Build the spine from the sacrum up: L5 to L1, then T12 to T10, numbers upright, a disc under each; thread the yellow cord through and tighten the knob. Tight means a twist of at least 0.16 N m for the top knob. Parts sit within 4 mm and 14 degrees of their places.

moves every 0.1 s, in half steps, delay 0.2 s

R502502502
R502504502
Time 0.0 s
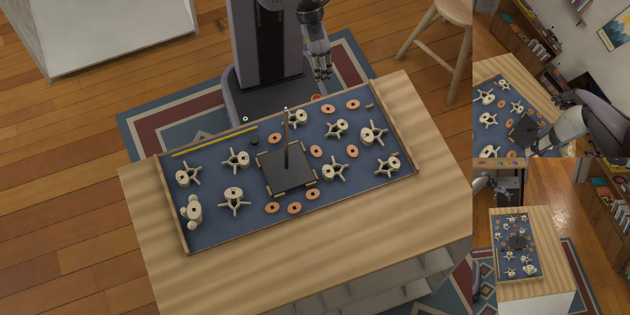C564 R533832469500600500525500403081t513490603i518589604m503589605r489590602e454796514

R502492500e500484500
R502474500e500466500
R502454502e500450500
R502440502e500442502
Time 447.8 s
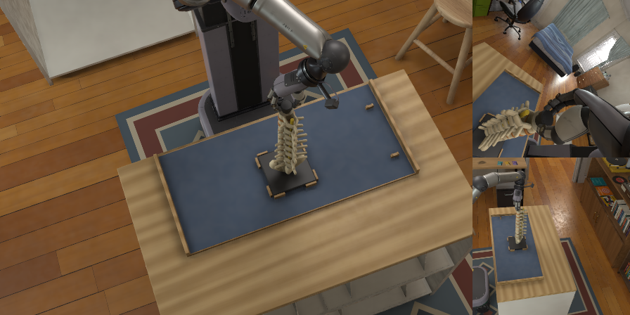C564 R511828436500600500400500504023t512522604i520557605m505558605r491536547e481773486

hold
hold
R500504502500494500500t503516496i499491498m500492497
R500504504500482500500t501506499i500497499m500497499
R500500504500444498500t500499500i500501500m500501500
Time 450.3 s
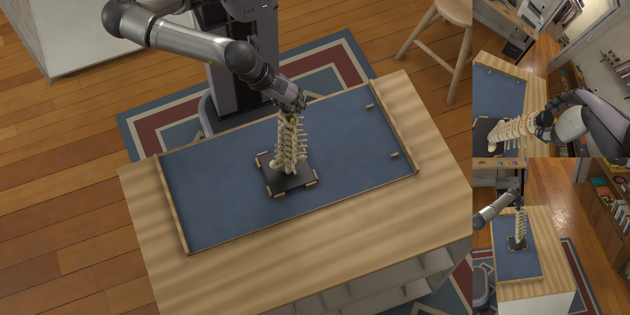C564 R510829436500600500595500468032t512517605i520562605m505562605r491534556e421788473

R502502502500502500500t500505500i500495500m500497500
R502502502500506500500m500496500
R502500502500510500500t500505500i500495500
R500500500500520500500t501500500i500499500
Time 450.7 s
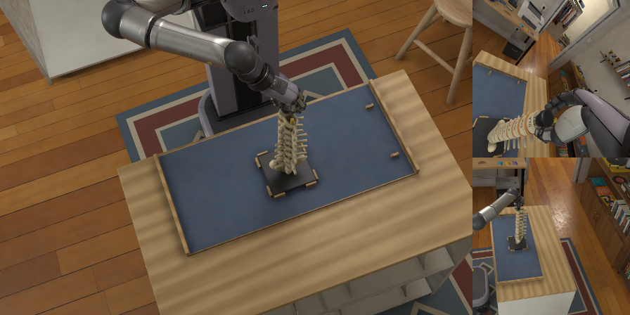C564 R511829436500600500595500469031t512518605i520561605m505561605r491534556e421788473

R502500502500556502500t502515496i499492498m500494498r500500499e509460528
R502502502500596502500t503529489i498485495m500488495r500500497
R504500504500630500500t504535484i497481493m500484493
R502500502498646500500t504532485i497483494m499486494e594388581
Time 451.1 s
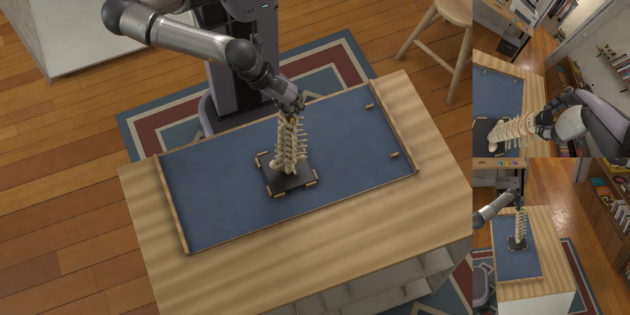C564 R510829436500600500591500458025t513521605i521558606m505559605r491534555e421786475

R502498502498654500500t506531486i497483494m499485494r500500498
R502498500496658500500t506529488i497484495m499486495r500500498e644418568
R502498498496660500500t506527489i497485495r500500498
R502500498496660500500t505524491i498486496m500488496r500500498
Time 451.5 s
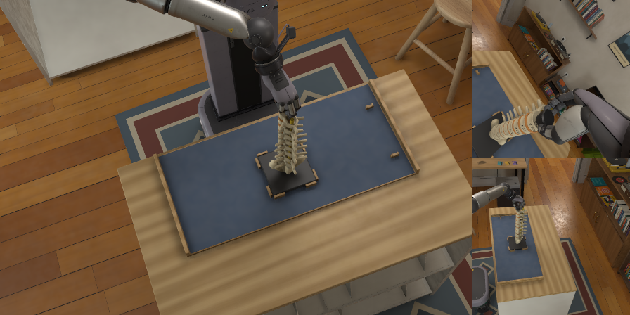C564 R511829436499600502539502408022t510524604i521557605m505558604r491534552e434769486

R500500498496660500500t504522493i498488497m500490497r500500498e656498519
R500500500496658502500t503520493i498489497m500492497r500501498
R500502502498658502500t503518494i498491497m500493497r500501498e629540480
R502502502500656502500t503516495i499492498m500495498r500501498
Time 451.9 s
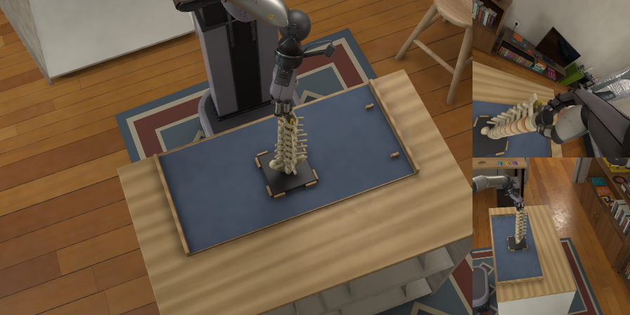C564 R511829436500600501454501411022t512522604i521557605m505557605r491534550e458762493

R502502502500644502500t504515496i499493498
R502502502500626502500t504518495i499492498m500494498r500501499e565558454
R502502502500588500500t504519494i498491497
Rm500492497
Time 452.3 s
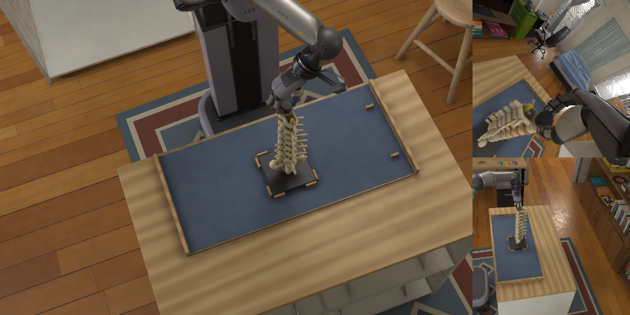C564 R511828436500600501403500476023t511521604i520557605m505557605r491535547e477769490

R500502502500520500500i498490497
Rt504519494i499489497
Rt505520494m500491497
Rt504521493i498488497
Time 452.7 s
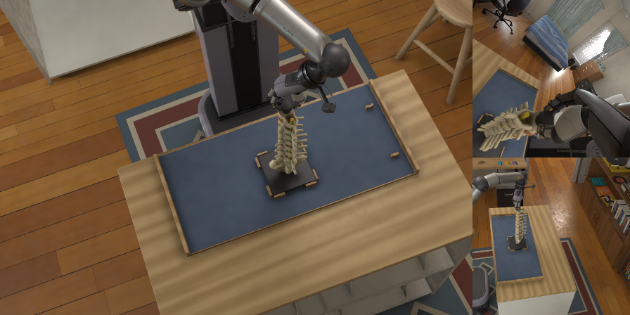C564 R511829435500600500401500513023t511522604i520557605m504558605r491536547e482775485

Rt503517495i498490497m500493497
R500502502500496500500t501506499i499496499m500497499
R500502504500486500500t500499500i500501500m500501500
R500502504500448498500t500498500i500502500m500502500
R500500504500406498500t500497500i500503500m500503500e455454539
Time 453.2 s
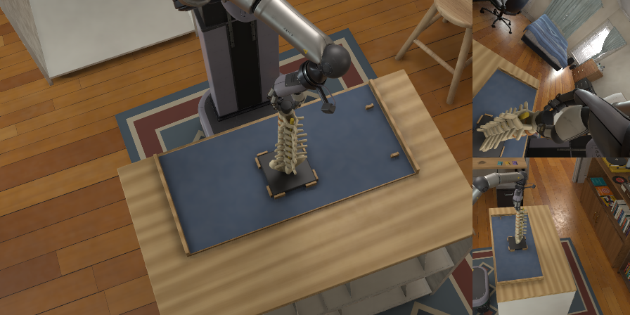C564 R511828436500600500401500514023t512522604i520558605m504558605r491536547e482775485

R498502504500372500500t500497500i500504500m500504500
R498504506500356500500t500497500i500503500e409444541
R500506506500350500500t500497500m500501500r500499502
R502506504500348500500m500499500e371464516
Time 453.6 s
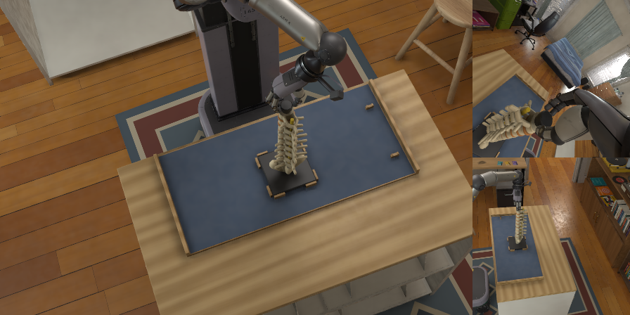C564 R511828435501600500403501474030t512519605i520561606m504561605r491536547e477769490

R502506504500346500500m501499500r500499504
R502506504498346500500t501500500r500499504e348504483
R502506506498348500500r500499505
R500506504498348498500i500499500r500499504
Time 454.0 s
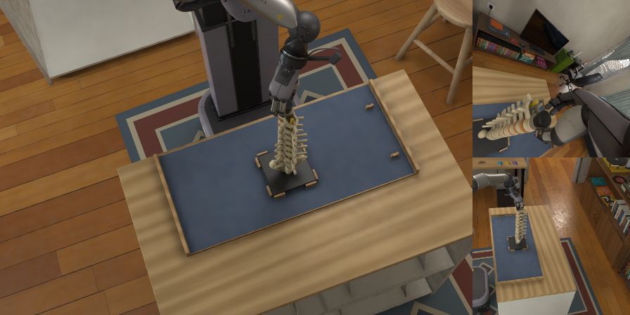C564 R511828436500600501454501411034t512516605i520563606m504562605r491535549e459762493

R500506504500348498500e352580435
R500508500500350498500r500500502
R500510498498362498500
R498512496496378498500
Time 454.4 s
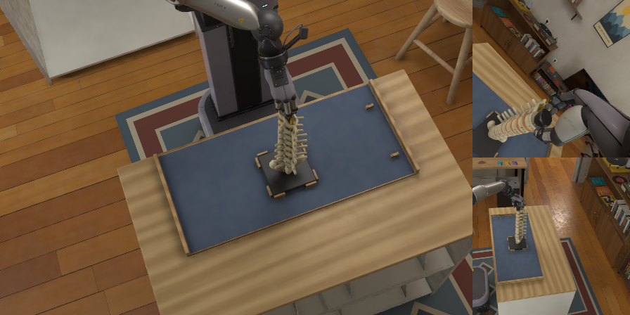C564 R511827437499600501535502406034t513516605i520562606m505562605r491534554e434768487

R500510498496414498500
hold
hold
hold
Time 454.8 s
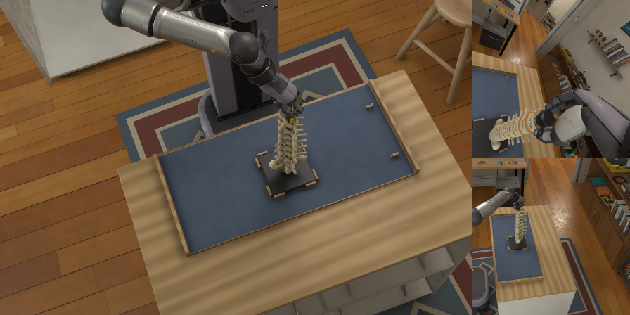C564 R510829436499600500587501450033t513516605i520562606m505562605r491534556e422783476

hold
hold
R502502500500502500500t500504500i500496500m500496500
R502502502500506500500t500505500i500494500m500495500e500502498
R504500502500510500500t500505500i500494500m500495500e502498502
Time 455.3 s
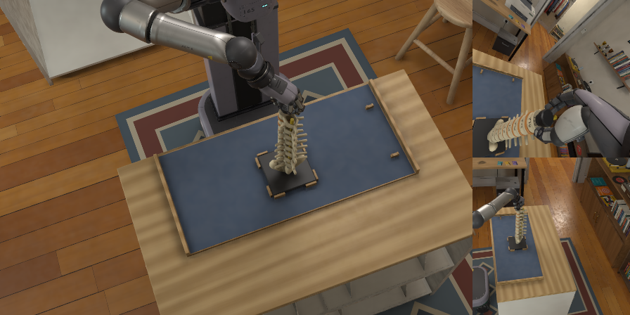C564 R510829436500600500591500458033t513516605i520562606m505562605r491534556e421785475

R502500502500520502500t500505500i500499500m500498500
R502500504502554502500t500506499i499495499m500497499
R502500504500594502500t502519494i498489497m500491496r500500498
R504500504500626500500t504529488i498483494m499485493e574398570
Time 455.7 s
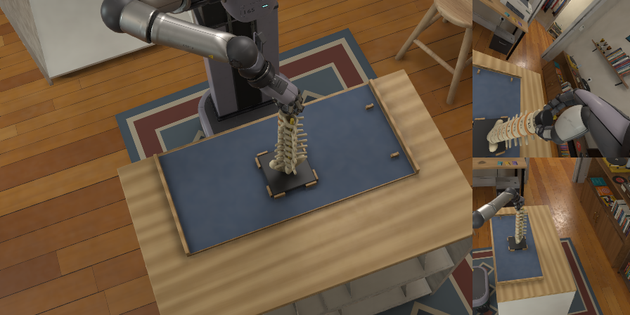C564 R511829436500600500589500454026t512520605i520558606m505558606r491534556e421785475

R502500504498640500500t504526490i498484495r500500497
R502498502498646500500i498484495m500486495e616422558
R502498500496650500500t505524491i497485495r500500498e629442544
R502500500496650500500t505523492i497486496m500487496r500500498
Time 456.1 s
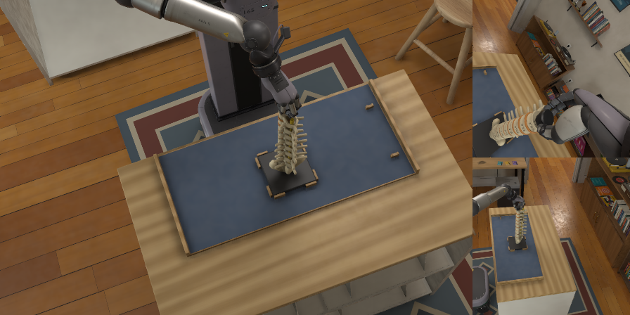C564 R511829436499600502549502413022t511523604i521557605m504557605r491534554e431771484

R502500502496650502500t505521493i498487496m499489496r500500498e643480522
R502500502496648502500t504519494i498489497m499491497r500500498
R502500502498648502500t503517495i499490497m500492497r500500498
R502502502498648502500t503515496i498491498m500494498r500501498
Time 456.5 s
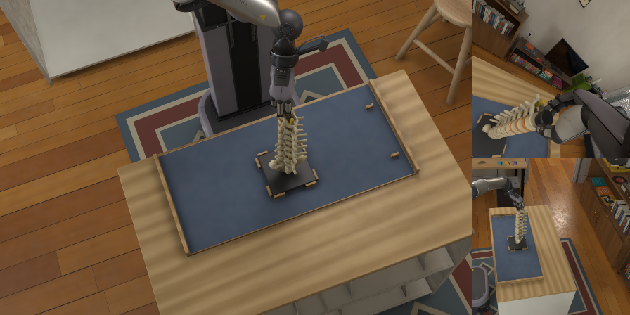C564 R511829436500600502470502405022t512522605i520557605m505556605r491534551e452764491

R502502502498646500500t502513496i499492498r500501498
R502502502498634500500t502513497i499493498m500495498r500501498
R502502502500616500500t503512497
R502502502500578502500t503513497r500501499e539538471
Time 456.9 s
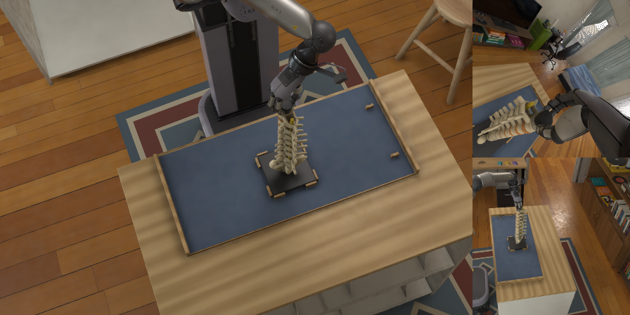C564 R511829436500600501410501456023t512521605i520557606m505557605r491535549e473767490

Rt504514496m500494498
R502502502500518500500t504515496i498492498
Ri498491498m500493497
Rt503516496m500492497
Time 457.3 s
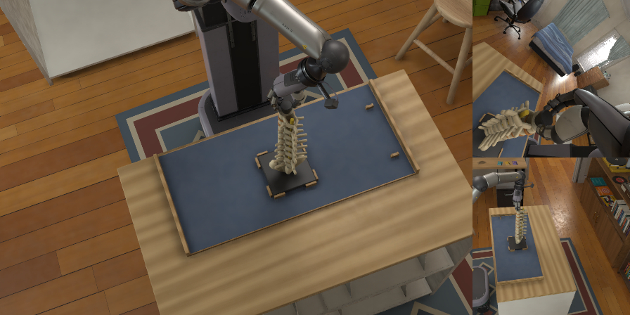C564 R511829436500600500400500505023t512521604i521557606m505557606r491536547e481773486

Ri498490497
R502502502500498500500t502512497i499492498m500494498
R502504502500494500500t501504499i500497499m500498499
R502504502500482500500t500499500i500501500m500501500
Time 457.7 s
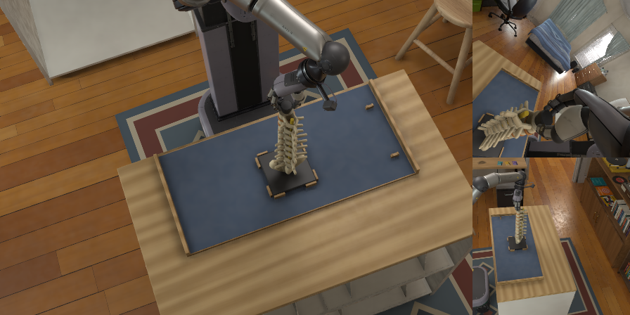C564 R511828436500600500400500508023t512522605i520557606m505557606r491536547e481774485

R500502502500444500500t500498500i500502500m500502500
R500500500500402500500t500497500i500503500m500503500e449454534
R500502502500368500500t500496500i500504500m500504500
R500504504500352500500t500496500r500499504e399448535
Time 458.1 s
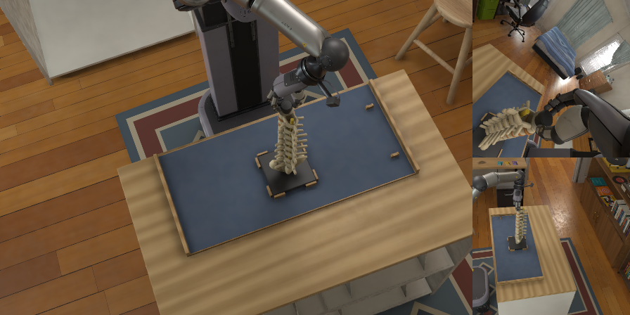C564 R511828436501600500400501492027t512520605i520559606m505560606r491536547e480773487

R500506504498346500500t500498500m500501500r500498505
R502506504498346500500r500498506e364474510
R502506504498346500500i500499499r500499504
R502506504500346500500r500500503e345516473
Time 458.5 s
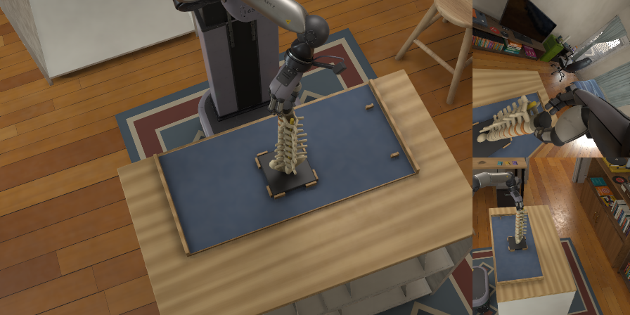C564 R511828435500600501436501423034t512516605i520563606m505563606r491534551e466764492

R502506504500346500500r500500502
R500506502498346500500e346570441
R500506502498346498500
R498506500498348498500
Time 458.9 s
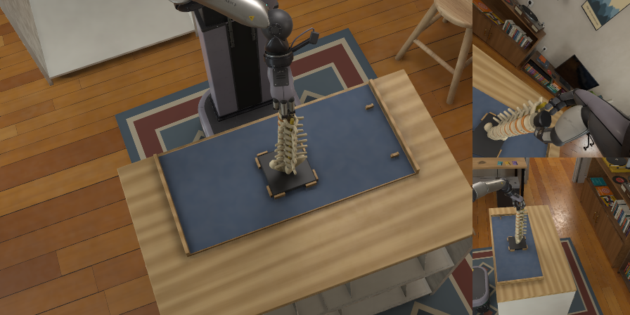C564 R511828436499600501515501401033t512516605i520562605m505562606r491534555e443765490

R498508498498360498500
R498512496498380498500
R500510498500418498500
R500504500500454498500
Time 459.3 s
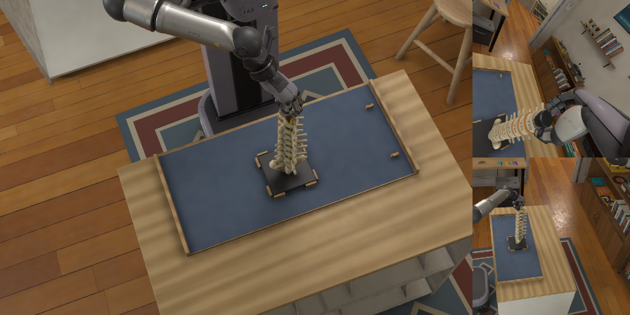C564 R510828436499600500582501443033t512516605i520562605m505562606r491534555e424780479

R502502502
hold
hold
hold
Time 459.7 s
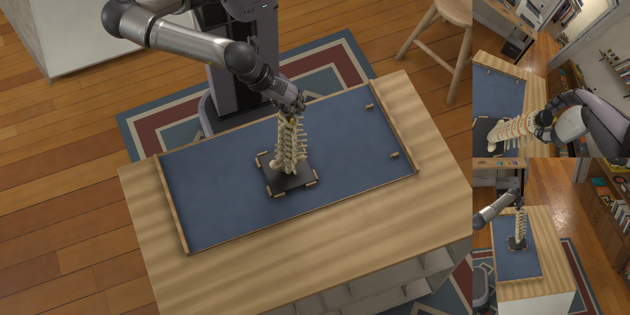C564 R510829436500600500595500467033t512516605i520562605m505562606r491534555e421788473

R502502502500502500500t500505500i500497500m501495499
R502502504498506500500i500496500m501494499
R502502504498510500500t500505500i500496501m500494500e498496504
R502502506500520502500t500505500i500496500m499500500
R502502506500556502500t501512497i499495499m499494498
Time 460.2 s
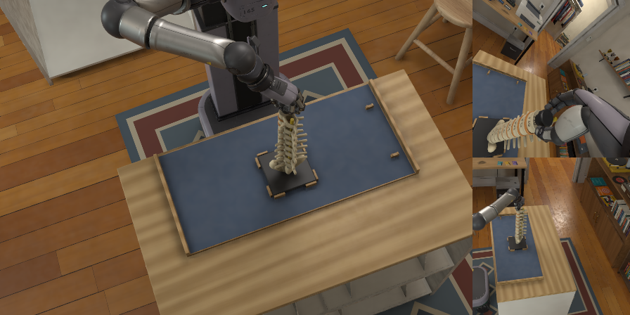C564 R510829436500600500594500467028t512519605i520560605m506559605r491534555e421788473

R502502506500596502500t503524492i498489497m500488495r500500498e530424553
R502502506500630502500t504525490i498489496m500487494
R502500504498646500500t504521492m500488495r500500497e596390577
R502500502498654500500t505522492m500487495
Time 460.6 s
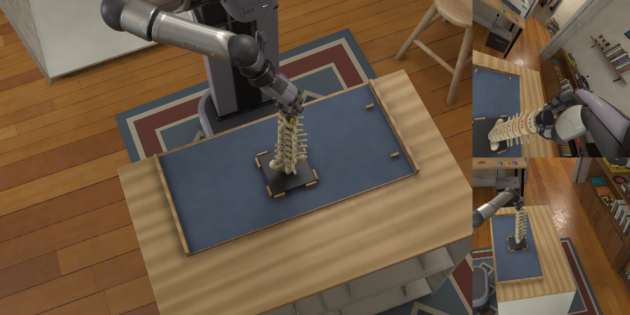C564 R510829436499600500583501445023t511523604i520558605m505558605r491534555e422782477

R502500502496658500500t505525490i498487496m500485494r500500498e646418566
R502500502496660500500t505526489i498486496r500500498
R502500502496660502500t505526490r500500498e659472537
R502500500496660502500t504525490i498487496r500500498
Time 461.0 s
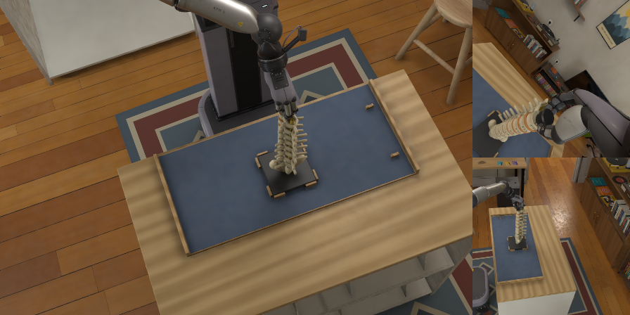C564 R511829436499600502518502402022t511523604i520558605m506558605r491534552e439766488

R502500500496658502500m499487495r500501498e644520500
R500500500498658502500t504524491i498489497r500501498
R500502500498656502500t504523492i498490497m499489496e611554465
R502502500498644502500t504521493r500501499
